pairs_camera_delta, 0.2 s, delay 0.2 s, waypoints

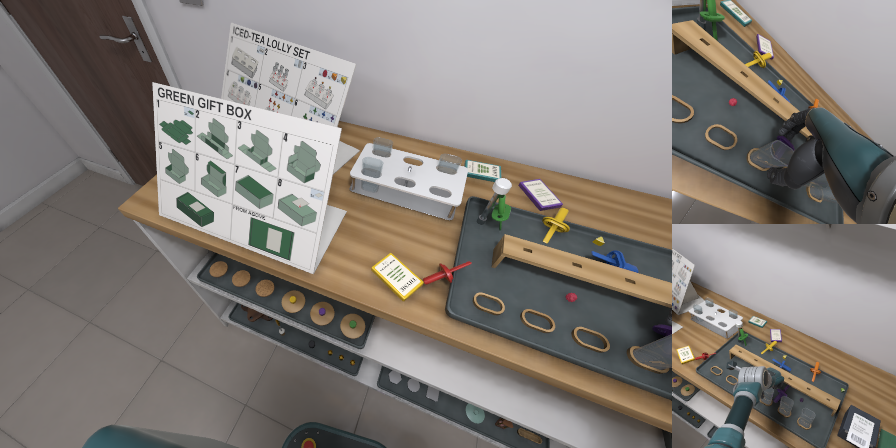R 540 181 454, 5 63 77, 39 -72 57, 55, tips 15 12 125, 24 81 126, 6 82 125, -10 40 66, -21 39 59. Base. Head 15 52. Camera 1443, 0 -62 -79

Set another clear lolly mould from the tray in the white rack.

position x=+1 y=-1 z=+0 rotation rx=+0.3 ry=-0.3 rz=+0.0 grip=-17 thumb thumb_x=+0 thumb_y=+8 thumb_z=+0 index index_x=+0 index_y=-11 index_z=+0 middle middle_x=+0 middle_y=-9 middle_z=+0 ring ring_x=+0 ring_y=+0 ring_z=+0 little little_x=+0 little_y=+0 little_z=+0 | base forward=+0 left=+0 turn_left=+0.0
